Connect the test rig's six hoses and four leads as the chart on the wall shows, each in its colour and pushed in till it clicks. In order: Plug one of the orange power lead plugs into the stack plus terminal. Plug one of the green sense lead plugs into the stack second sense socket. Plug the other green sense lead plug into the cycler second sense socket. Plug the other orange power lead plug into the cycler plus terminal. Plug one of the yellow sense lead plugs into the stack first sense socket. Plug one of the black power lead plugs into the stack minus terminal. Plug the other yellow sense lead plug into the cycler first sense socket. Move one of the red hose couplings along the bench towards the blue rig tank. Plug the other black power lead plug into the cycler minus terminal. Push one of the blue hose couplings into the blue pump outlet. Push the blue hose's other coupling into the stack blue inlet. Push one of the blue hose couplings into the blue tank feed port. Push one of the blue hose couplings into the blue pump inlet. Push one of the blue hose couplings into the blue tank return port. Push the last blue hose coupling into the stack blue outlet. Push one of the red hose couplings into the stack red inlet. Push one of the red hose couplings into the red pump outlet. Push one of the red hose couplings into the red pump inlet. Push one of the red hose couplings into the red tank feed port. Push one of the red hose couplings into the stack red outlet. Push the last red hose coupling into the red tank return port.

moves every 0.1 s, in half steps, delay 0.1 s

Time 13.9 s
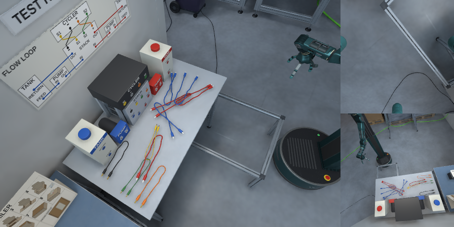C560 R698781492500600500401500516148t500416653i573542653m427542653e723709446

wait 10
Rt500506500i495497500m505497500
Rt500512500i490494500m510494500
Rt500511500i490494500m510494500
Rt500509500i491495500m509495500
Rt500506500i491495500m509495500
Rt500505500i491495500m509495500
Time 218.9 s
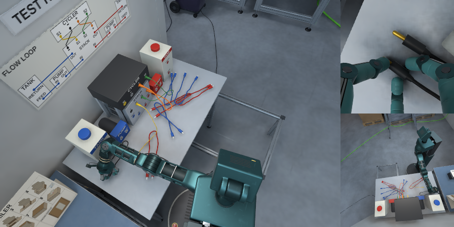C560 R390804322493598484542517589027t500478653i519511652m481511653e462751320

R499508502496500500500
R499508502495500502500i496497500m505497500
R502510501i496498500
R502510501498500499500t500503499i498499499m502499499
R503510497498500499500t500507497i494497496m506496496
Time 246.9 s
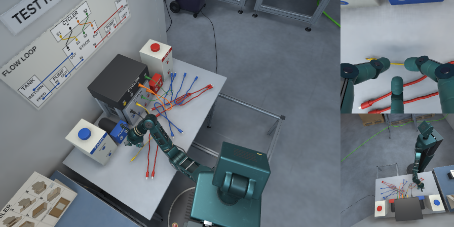C560 R428781362473596502585523548025t500479653i518510652m483510652e494771332

Re513476488
Re513474488
Re511472487
Re511472487
Re510472489
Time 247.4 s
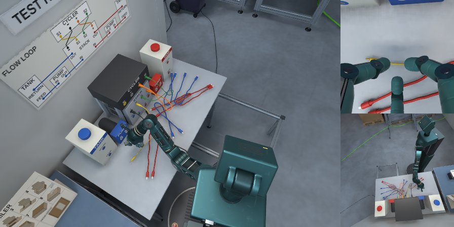C560 R428781362472596502585523548025t500479653i518510652m483510652e497764328

Re510474491
R500498500e507476492
Re507480494
Re506484496
Re504488495
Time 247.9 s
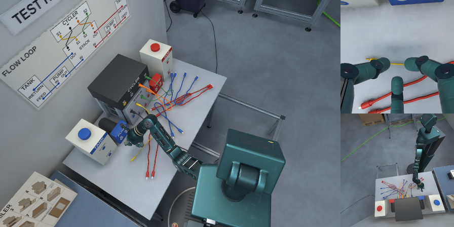C560 R428781362472596502585523548025t500479653i518510652m483510652e500758326

hold
hold
hold
hold
R495506485498486493500
R490514471497472486500
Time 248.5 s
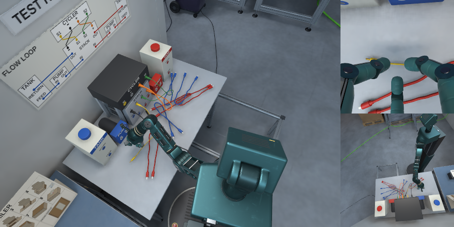C560 R428781362472596502585523548025t500479653i518510652m483510652e500757325

R483522455497460480500
R480526450496456475500
R483524453498460478500
R488518464499470485500
R495510479499482491500
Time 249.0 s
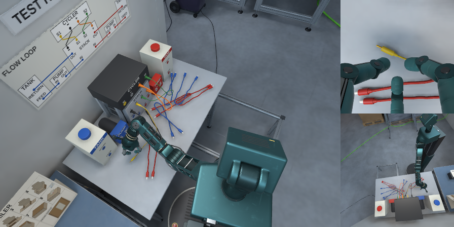C560 R425786351490599494568511573025t500479653i518510652m483510652e490749326

hold
hold
hold
R497516497500502500500
R493532491502504501500
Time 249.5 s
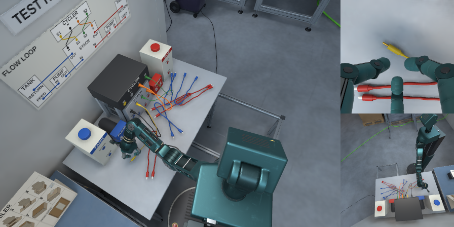C560 R424788348495600493562509578025t500479653i518510652m483510652e488748326

R492544488502504501500
R492548488499504502500
R493546491499504502500
R496540494
R499534497
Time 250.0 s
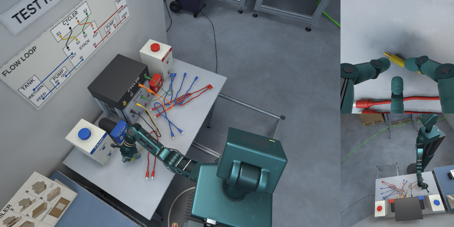C560 R422798346494600493565509576025t500479653i518510652m483510652e489750323

R500528500
R500516500
R500506500t500503500i498499501m502499501
Rt500501500i494496501m503498501
R500504500497500501500i496498500m504498500
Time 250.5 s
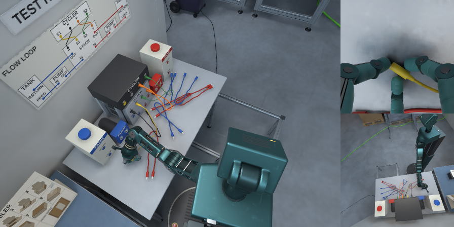C560 R422804345494600493565509576024t500480653i518510652m483510652e489751322

R502506501495500502500i495497500m505497500
Ri496498500m505497500
R502506501497500501500t500504498i496498498m503498498
Rt500507497i493496496m506496496
R501506498t500507497i492495495m507496495
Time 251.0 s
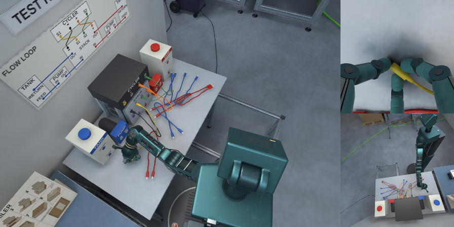C560 R422804346492599491565512575016t500481652i513507653m487507653e490751323

R501504498500502500500i493496496
R502500501498512499500
R502496501497524501500
R499490502497536503500
R502486501495542507500
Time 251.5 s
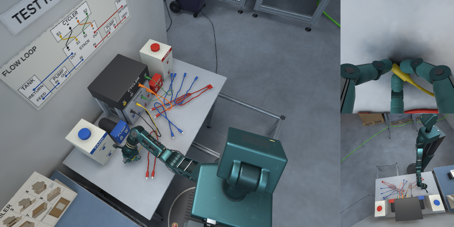C560 R422804346491599491571513569013t500483651i512507652m488507651e491753322

R504490501489536519500
R506498502484524532500
R507506505479512539500
R509512505476502542500
R507512505475500544500
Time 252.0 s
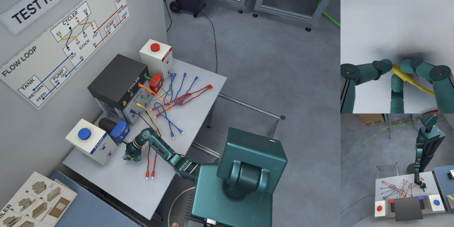C560 R422802346468593484581536546013t500483651i512507652m488507651e502761318

R507510505476500542500
R507506503476500542500
R507504503476498540500
R505504504481500534500
R501502503485500524500i493497496m506498497
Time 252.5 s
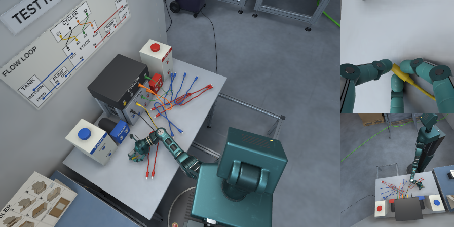C560 R423804346437569465560572534013t500483652i512507652m488507651e510763321

R500502500491500512500m506496497
Rt500501500i493496496
R500500500500500500500
hold
hold
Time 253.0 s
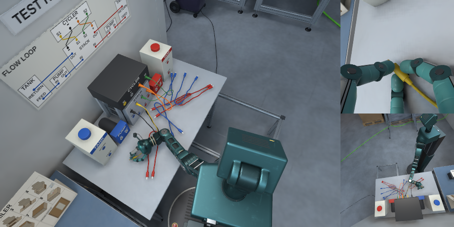C560 R423804347429559461551581529011t500487650i512507651m488507651e509761324

R500478500t500503499i490495495m509495495
R499452502t500509495i482490489m517491489
R503430510502506501500t500515492i476487483m524487483
R509418521503514499500t500513493i476487483m524487483
R516412542501528496500t500510495i476487483m525487483
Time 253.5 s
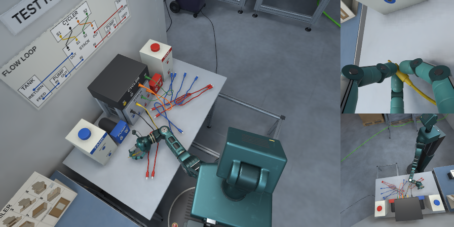C560 R424793348428559463552581528007t500491648i511506651m489507651e511763322

R519410563502540494500t500509495i475487483m525487483
R522410572502546494500i475487483m525487483
R522410574503546493500i475488482m525487482
R522412574503546493500i475488482m525488482
R520412573503548493500i475488482m525488482
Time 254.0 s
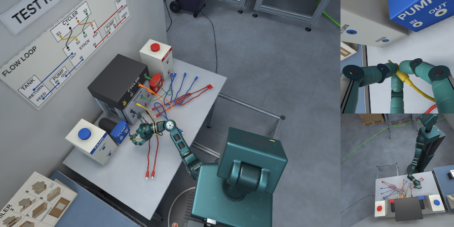C560 R429770366424565492564576508006t500491648i511506651m489507651e517766318

R520412573501550492500i475488482m525488482
R520410573498548493500i474489482m526488482
R518410573498546493500i474489482m526488482
R516418572499546491500i474489482m526488482
R504432570498542493500i474489482m526489482
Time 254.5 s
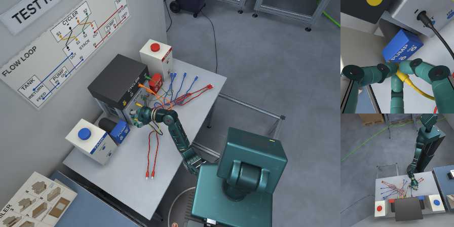C560 R434746387432570523567572479006t500491648i511506651m489507651e513762325

R492452563498536495500i474489482m526489482
R478484547500522496500t500508495i474490481m526489481
R471508532501510496500i473490481m527489481
R479514516i473490481m527489481
Ri473490482m526490482
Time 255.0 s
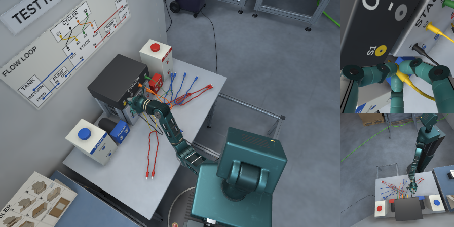C560 R430740400442573536563569464006t500491648i510506651m489507651e504754332

Rt500508496i473490482m526490482
Ri473490481m527490482
R497500501t500507496i473490481m527490481
R489500507i473490481m527490481
R481502510i473491481m527490481
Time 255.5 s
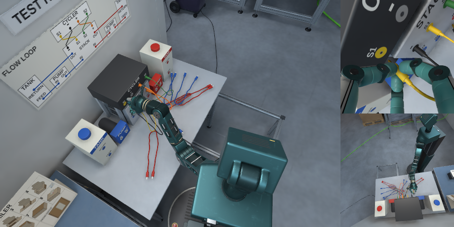C560 R430740400441572536563569465006t500491649i510506651m489507651e504754332

R481502510i473491481m527490481
R485498507i472491481m527490482
R489498507t500506497i472491481m527490482
R489500507i472491481m527490481
R489500507i472491481m527490481
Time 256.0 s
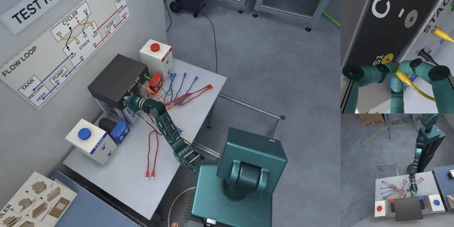C560 R425740403442573536563569465006t500491649i510506651m489507651e501751333

R492498505i472491481m527491481
R495498502i472491481m527491481
R497500503t500505497i472492481m527491482
Ri472492481m527491482
Rt500505498i472492481m527491482
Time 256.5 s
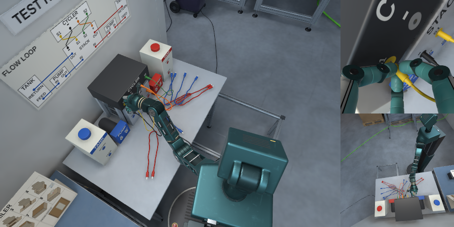C560 R424740403442573536563569465006t500491648i510506651m489506650e501750334

R497500501i472492481m527491482
R497500501507500509500i472492481m527491482
R500502500515500518500t500504498i472492481m527492482
R500502500519498524500i472492481m527492482
R501500498519498528500i472492481m527492482
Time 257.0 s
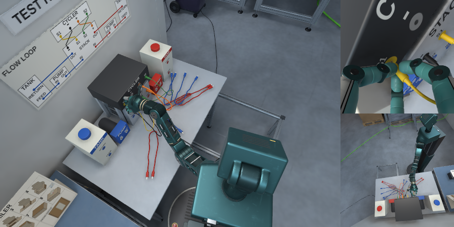C560 R424740403436565541558576469006t500491649i510506651m489506650e503753332

R501498498520498533500i472493481m527492482
R501498498517498534500i472493481m528492481
R502500501514500531500t500509494i477487484m522487485
R499500502510500525500
R494498504505500515500t500507495
